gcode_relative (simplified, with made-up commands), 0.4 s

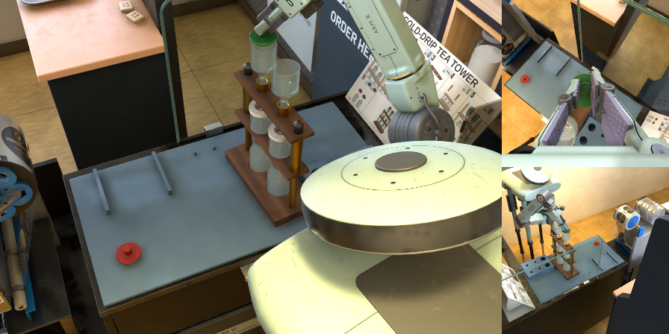R 691 -161 465, 54 28 -80, 45 -89 0, 17. Base. Camera -127 382 1111, 57 -35 -74, -53 -85 0

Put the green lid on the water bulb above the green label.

G91 G1 X-1.3 Y-0.3 Z-8.7 A0.5 B-1.5 C0.0 S10.0
